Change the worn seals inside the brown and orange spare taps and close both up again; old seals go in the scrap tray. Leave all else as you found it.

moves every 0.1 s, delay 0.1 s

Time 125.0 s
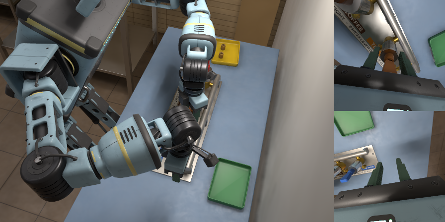C551 R509706365500600500470500405033e436664341 L523729434500600500547500412048e522662510

hold
L499500500500500500500
hold
hold
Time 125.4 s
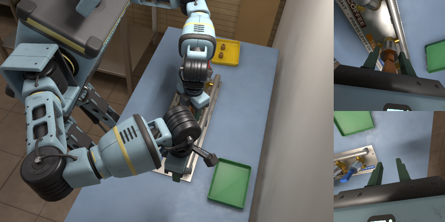C551 R509706365500600500470500405033e436664341 L523729434500600500563500422048e522662510

L501500500500508500481
L501500500500518500500
L500500500500532500500
L500500500499544500500
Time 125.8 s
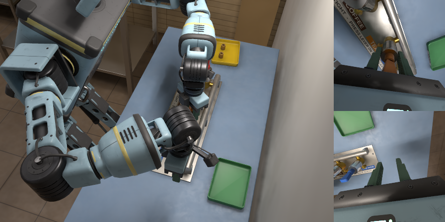C551 R509706365500600500470500405033e436664341 L523729434500600500552500415038e522662510

L500500500499549500500
L500500500500550500500e500501500
L500500499500551500500
L500500499500551500500
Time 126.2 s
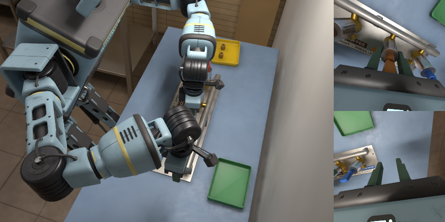C551 R509706365500600500470500405033e436664341 L523729434500600500484500401038e523663510

L500500499499550500500
L500500499499550500500
L500500499499551500500
L500500499499551500500
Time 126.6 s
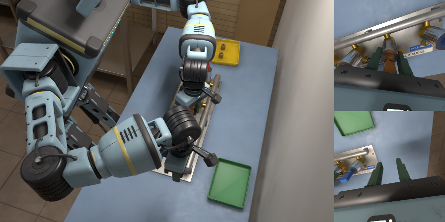C551 R509706365500600500470500405033e436664341 L523729434500600501420501441038e523665510

L500500499499550500500
L500499499499550500500
L500499499499551500500
L500499499500551500500
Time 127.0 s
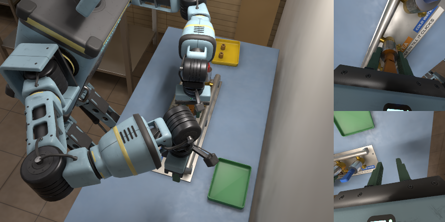C551 R509706365500600500470500405033e436664341 L523729434501600500401501513038e523667510

L500499499500551500500
L500499499499551501500e500498499
L500499499499550501500
L500499499500550500500
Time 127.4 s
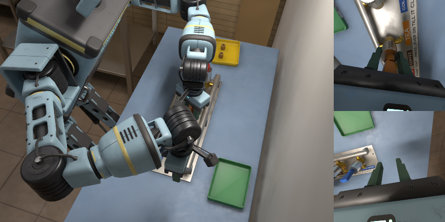C551 R509706365500600500470500405033e436664341 L523729434501600500431500573038e523668510

L500499499500551500500
L500499499500551500500
L500499499500550500500
L500499499500550500500
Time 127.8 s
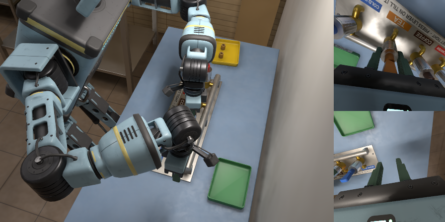C551 R509706365500600500470500405033e436664341 L523729434500600500511500599038e523669510

L500499499499551500500
L500499499499551500500
L500499499500550500500
L500499499499545500510
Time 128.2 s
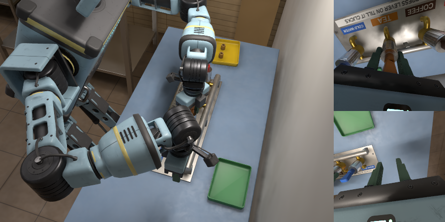C551 R509706365500600500470500405033e436664341 L523729434500600500577499563038e523670511

L500499499499521500500
L500500500500493500500
L500501500501469500500
L500500500501453501500
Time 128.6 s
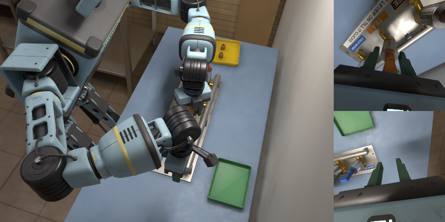C551 R509706365500600500470500405033e436664341 L523729434500600500593500536048e523670511

L500500500500446500500e500495501
L500500501500445500500
L500500501500445500500
L500500500500446500500
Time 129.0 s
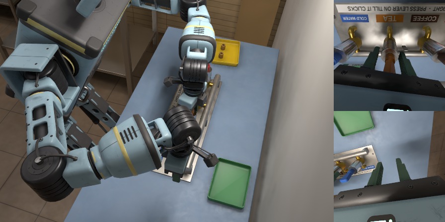C551 R509706365500600500470500405033e436664341 L523729434500600500542500591048e523669510

L500500500500446500500
L500500500500445500500
L500500500500445500500
L500500500500446500500
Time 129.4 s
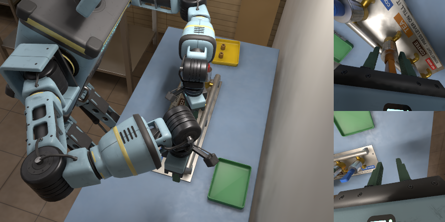C551 R509706365500600500470500405033e436664341 L523729434500600500461500592048e523668511

L500500500500446500500
L500500500500445500500e499494499
L500500500500445500500
L500500500500445500500
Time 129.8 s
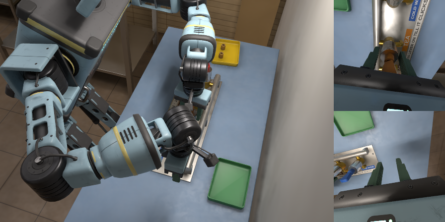C551 R509706365500600500470500405033e436664341 L523729434500600500410500543048e523667510

L500501500500446501500
L500500500500446500500
L500500500500445500500
L500500500500445500500
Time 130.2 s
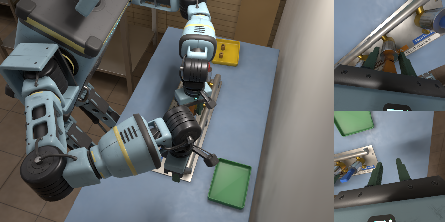C551 R509706365500600500470500405033e436664341 L523729434500600500412500452048e523666510

L500499500501446500500
L500500500501446500500e499494499
L500500500500445500500
L500500500500445500500
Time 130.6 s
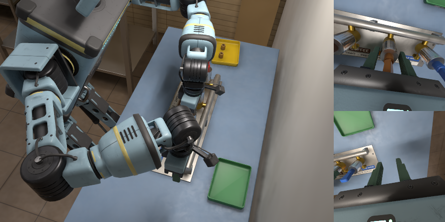C551 R509706365500600500470500405033e436664341 L523729434500600500476500403048e523664510

L500499500500445500500
L500501500500449500500
L500500500500469500500
hold
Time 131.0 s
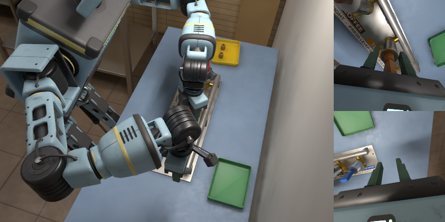C551 R509706365500600500470500405033e436665341 L523729434501600500555500416048e522662510

hold
L500500500500500500500
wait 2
L500500500500508500481
L500500500500518500500
